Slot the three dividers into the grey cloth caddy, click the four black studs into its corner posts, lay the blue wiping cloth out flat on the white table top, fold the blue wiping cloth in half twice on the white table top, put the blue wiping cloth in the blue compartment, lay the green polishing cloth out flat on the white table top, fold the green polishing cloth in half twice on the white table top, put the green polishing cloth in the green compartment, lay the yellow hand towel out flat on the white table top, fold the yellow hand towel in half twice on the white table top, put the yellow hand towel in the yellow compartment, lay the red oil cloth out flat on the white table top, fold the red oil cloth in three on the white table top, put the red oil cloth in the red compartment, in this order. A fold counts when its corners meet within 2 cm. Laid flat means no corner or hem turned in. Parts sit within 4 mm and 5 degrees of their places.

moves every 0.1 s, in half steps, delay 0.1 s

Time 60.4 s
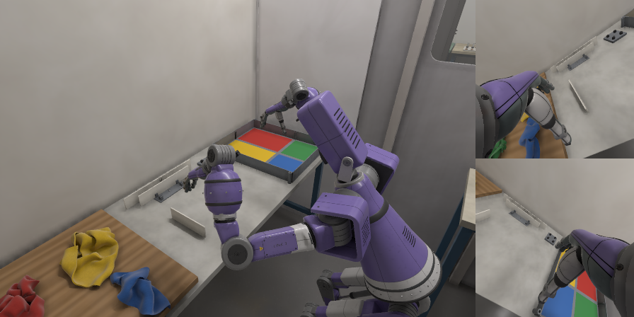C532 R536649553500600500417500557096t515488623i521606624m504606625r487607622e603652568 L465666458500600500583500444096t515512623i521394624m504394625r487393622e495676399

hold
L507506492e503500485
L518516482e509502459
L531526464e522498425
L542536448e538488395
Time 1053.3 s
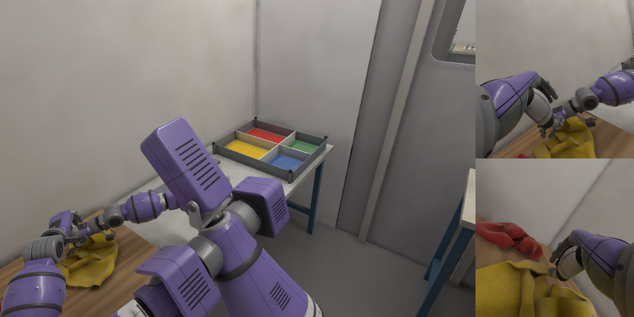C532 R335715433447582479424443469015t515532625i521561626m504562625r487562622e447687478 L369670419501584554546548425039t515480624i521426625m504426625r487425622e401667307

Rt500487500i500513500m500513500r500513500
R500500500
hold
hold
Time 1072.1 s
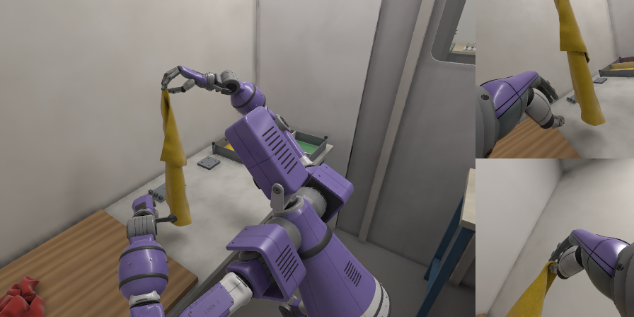C532 R440581490417548472450413501000t514543622i522557625m504554624r487552622e536635522 L428670438501584554546548425039t515480624i521426625m504426625r487425622e457667325

B473462500
B474462500
B475465500
B475466500
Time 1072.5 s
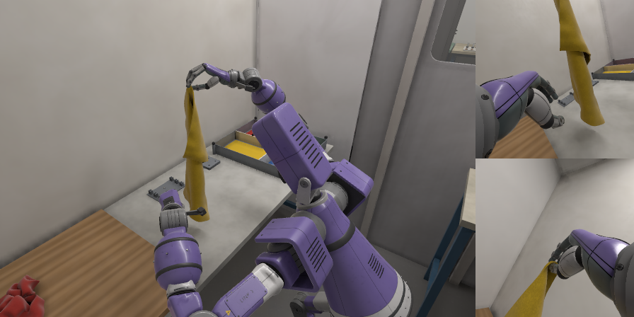C532 R460581497417548472450413501000t514543622i522557625m504554624r487552622e555635529 L447670444501584554546548425039t515480624i521426625m504426625r487425622e476667332

B477468500
B479470500
B480472500
B482475500
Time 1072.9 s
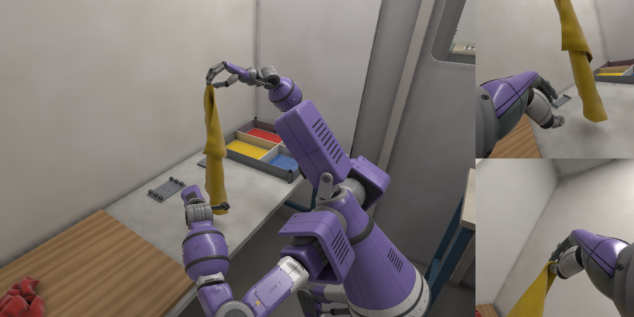C532 R476581502417548472450413501000t514543622i522557625m504554624r487552622e572635534 L464670449501584554546548425039t515480624i521426625m504426625r487425622e493667337

B484478501
B486481500
B488484500
B491487500
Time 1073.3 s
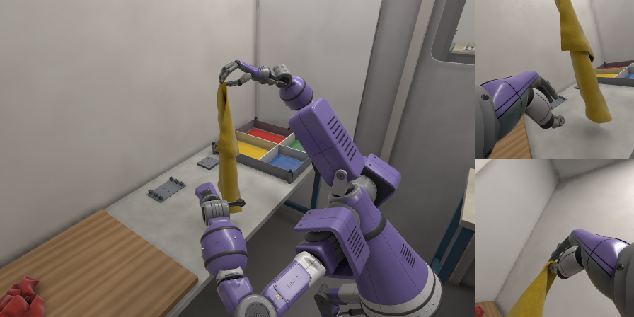C532 R487581505417548472450413501000t514543622i522557625m504554624r487552622e584635538 L474670453501584554546548425039t515480624i521426625m504426625r487425622e505667341

B493490500
B496494500
hold
hold
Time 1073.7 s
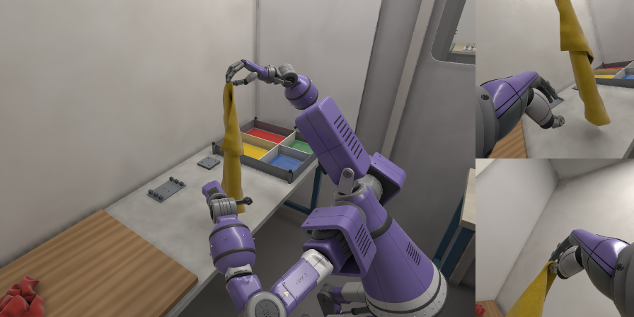C532 R491581507417548472450413501000t514543622i522557625m504554624r487552622e589635540 L479670454501584554546548425039t515480624i521426625m504426625r487425622e510667343

hold
hold
hold
hold
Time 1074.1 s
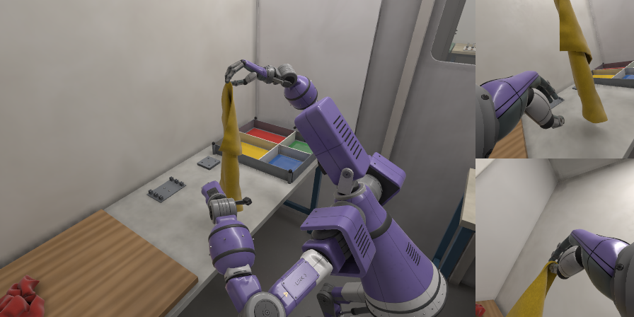C532 R491581507417548472450413501000t514543622i522557625m504554624r487552622e589635540 L478670454501584554546548425039t515480624i521426625m504426625r487425622e510667343

hold
hold
hold
hold
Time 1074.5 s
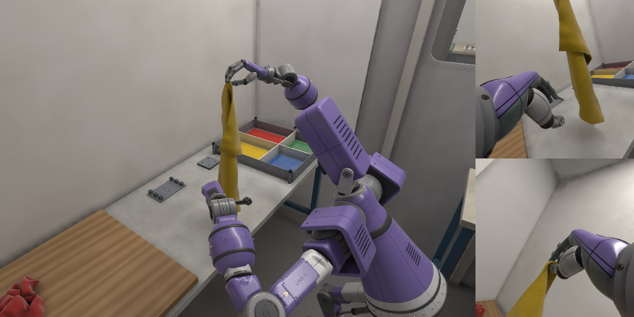C532 R491581507417548472450413501000t514543622i522557625m504554624r487552622e589635540 L478670454501584554546548425039t515480624i521426625m504426625r487425622e510667343

hold
hold
hold
hold
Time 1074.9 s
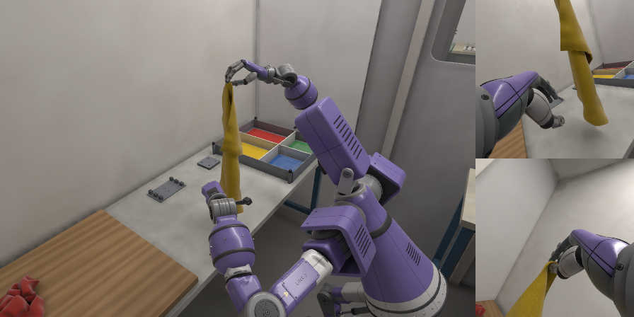C532 R491581507417548472450413501000t514543622i522557625m504554624r487552622e589635540 L478670454501584554546548425039t515480624i521426625m504426625r487425622e510667343

hold
hold
hold
hold
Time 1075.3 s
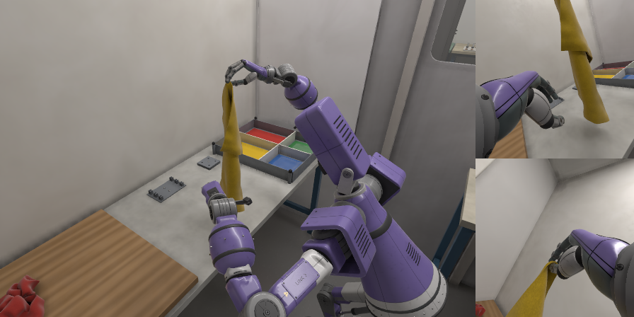C532 R491581507417548472450413501000t514543622i522557625m504554624r487552622e589635540 L478670454501584554546548425039t515480624i521426625m504426625r487425622e510667343

hold
hold
hold
hold
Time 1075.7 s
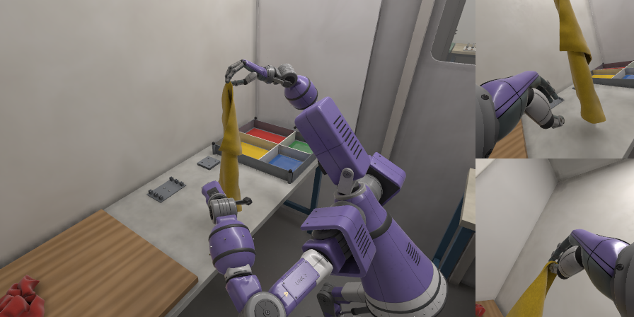C532 R491581507417548472450413501000t514543622i522557625m504554624r487552622e589635540 L478670454501584554546548425039t515480624i521426625m504426625r487425622e510667343

hold
hold
hold
hold
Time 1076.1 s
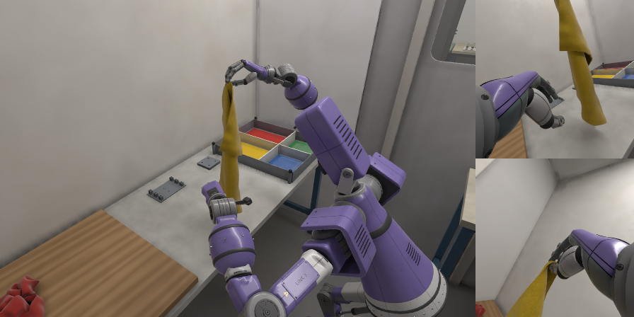C532 R491581507417548472450413501000t514543622i522557625m504554624r487552622e589635540 L478670454501584554546548425039t515480624i521426625m504426625r487425622e510667343

hold
hold
hold
hold
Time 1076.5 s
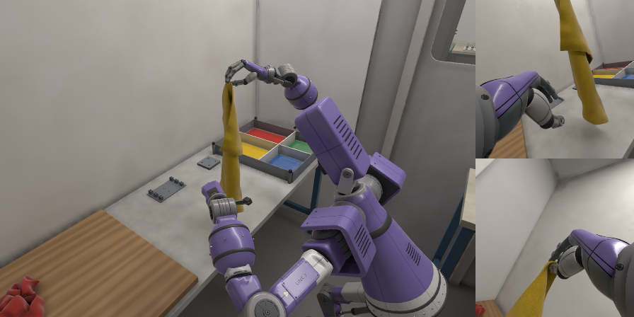C532 R491581507417548472450413501000t514543622i522557625m504554624r487552622e589635540 L478670454501584554546548425039t515480624i521426625m504426625r487425622e510667343

hold
hold
hold
hold
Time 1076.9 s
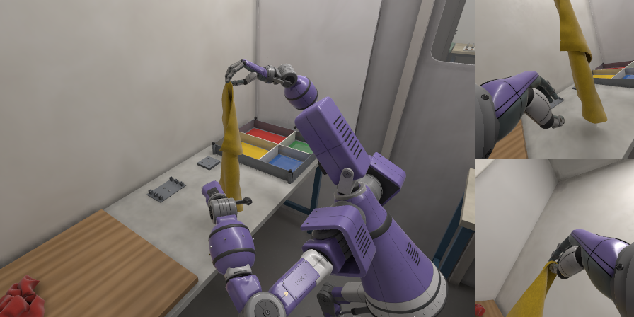C532 R491581507417548472450413501000t514543622i522557625m504554624r487552622e589635540 L478670454501584554546548425039t515480624i521426625m504426625r487425622e510667343

hold
hold
hold
hold
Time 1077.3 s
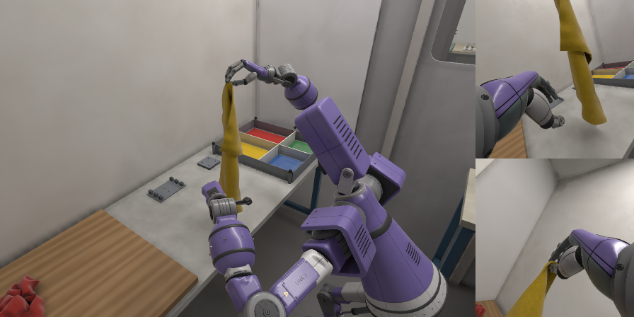C532 R491581507417548472450413501000t514543622i522557625m504554624r487552622e589635540 L478670454501584554546548425039t515480624i521426625m504426625r487425622e510667343

hold
hold
hold
hold
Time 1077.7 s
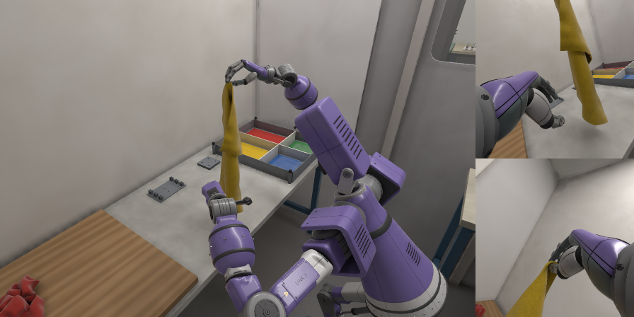C532 R491581507417548472450413501000t514543622i522557625m504554624r487552622e589635540 L478670454501584554546548425039t515480624i521426625m504426625r487425622e510667343

hold
hold
hold
hold
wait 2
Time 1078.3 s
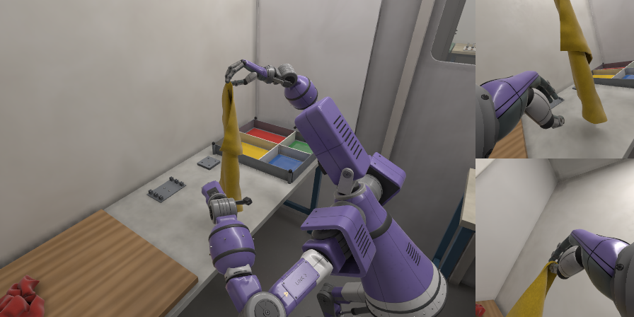C532 R491581507417548472450413501000t514543622i522557625m504554624r487552622e589635540 L478670454501584554546548425039t515480624i521426625m504426625r487425622e510667343

hold
hold
hold
hold
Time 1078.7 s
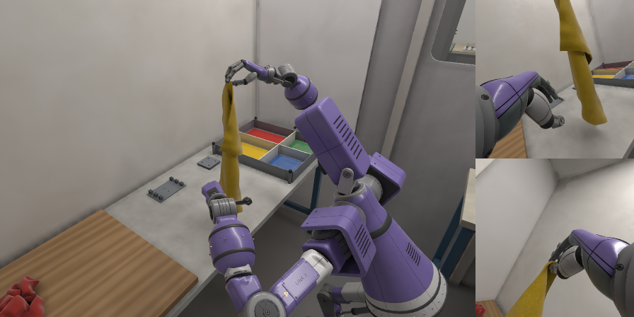C532 R491581507417548472450413501000t514543622i522557625m504554624r487552622e589635540 L478670454501584554546548425039t515480624i521426625m504426625r487425622e510667343

hold
hold
hold
hold
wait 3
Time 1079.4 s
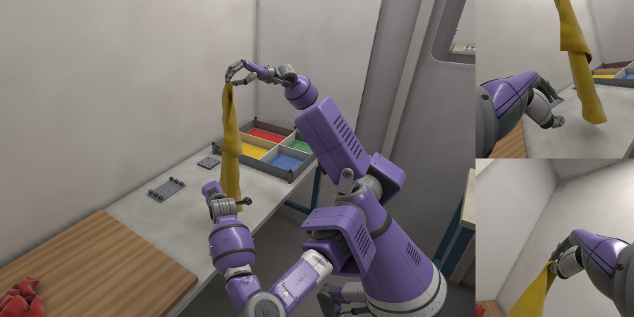C532 R491581507417548472450413501000t514543622i522557625m504554624r487552622e589635540 L478670454501584554546548425039t515480624i521426625m504426625r487425622e510667343

hold
hold
hold
hold
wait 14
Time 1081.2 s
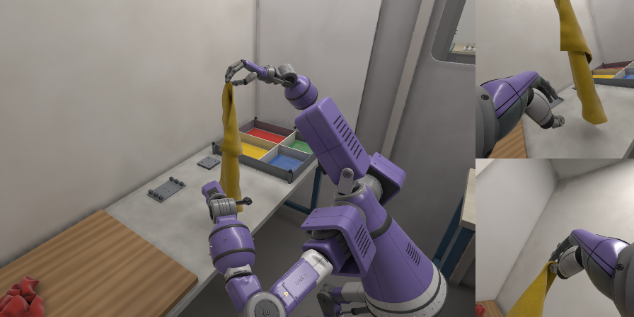C532 R491581507417548472450413501000t514543622i522557625m504554624r487552622e589635540 L478670454501584554546548425039t515480624i521426625m504426625r487425622e510667343

hold
hold
hold
hold
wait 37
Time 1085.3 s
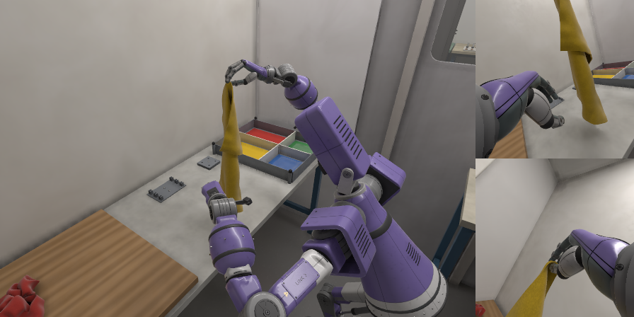C532 R491581507417548472450413501000t514543622i522557625m504554624r487552622e589635540 L478670454501584554546548425039t515480624i521426625m504426625r487425622e510667343

hold
hold
hold
hold
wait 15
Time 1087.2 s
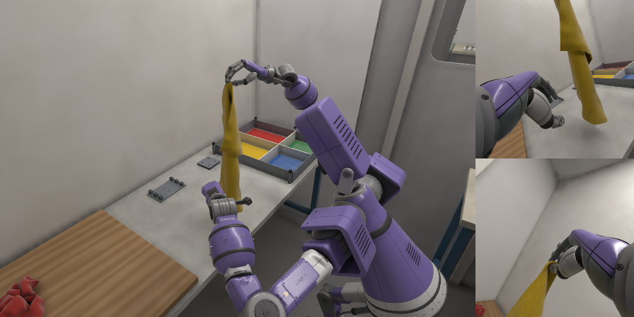C532 R491581507417548472450413501000t514543622i522557625m504554624r487552622e589635540 L478670454501584554546548425039t515480624i521426625m504426625r487425622e510667343

hold
hold
hold
hold
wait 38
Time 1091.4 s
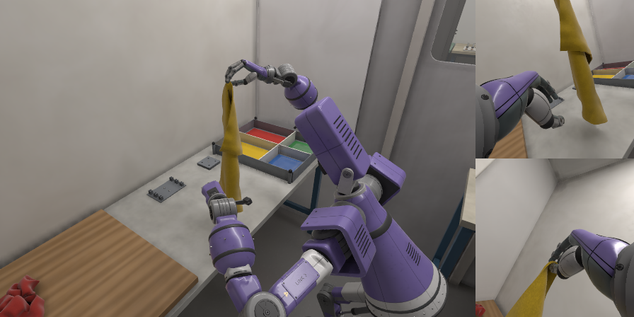C532 R491581507417548472450413501000t514543622i522557625m504554624r487552622e589635540 L478670454501584554546548425039t515480624i521426625m504426625r487425622e510667343

hold
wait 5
R502500500500498500500 L496496501501500494500
R502500502500496500500 L493492504503502485500
R505502505500494500500 L487486505505504476500
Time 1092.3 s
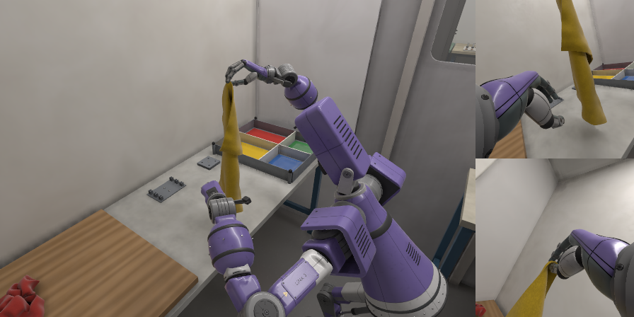C532 R491581507417548471450413500000t514543622i522557625m504554624r487552622e589635540 L478670454504584555547547425039t515480624i521426625m504426625r487425622e510667343

R507502505500492500500 L481480508508504470500
R507500505500490500500 L481478508507504468500
R507498505500490500500 L481478508507504468500
R507502503500490500500 L483478508507504468500
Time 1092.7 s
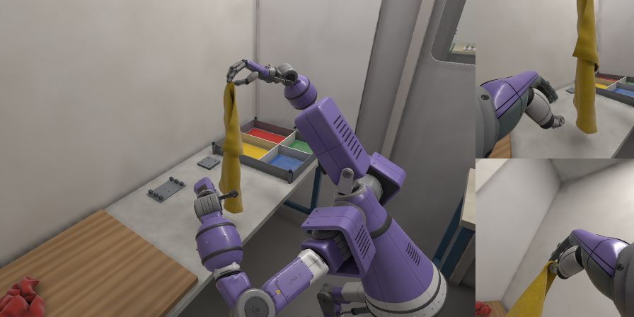C532 R493581507419548466450413497000t514543622i522557625m504554624r487552622e588637540 L475665456524578558555539426039t515480624i521426625m504426625r487425622e505671348

R507504503500490500500 L485478507507504468500
R507504505500490500500 L486480509507504468500
R507502505500490500500 L486482511507504468500
R505502503500492500500 L489482515507504468500
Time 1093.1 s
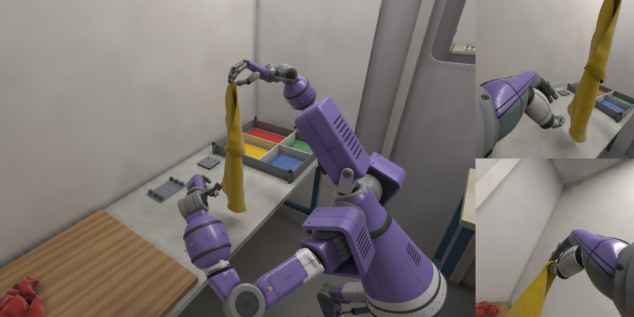C532 R494581508422548460451413493000t514543622i522557625m504554624r487552622e587639541 L473660458544566561561528426039t515480624i521426625m504426625r487425622e500674355

R506500501498492500500 L487484517509504467500
R505500503500490500500 L487486515511504469500
R505502503500490500500 L487488515514502470500
R505502503500490500500 L489490517516500470500
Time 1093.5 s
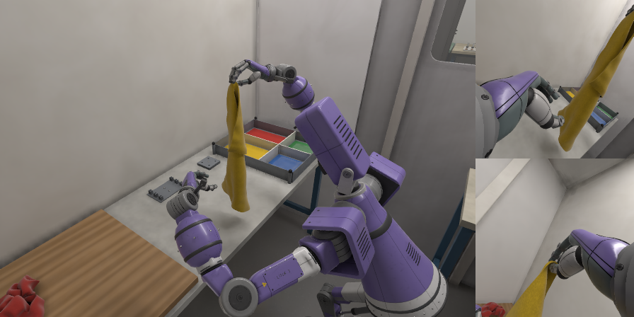C532 R496582509424548455451413490000t514543622i522557625m504554624r487552622e586640541 L471656461560548564564519425039t515480624i521426625m504426625r487425622e496677362

R507502503500490500500 L492490520516500470500
R507500503500492500500 L493490524516502470500e494514518
R507500505500492500500 L494490526516502470500
R507500503500490500500 L494490526516500472500
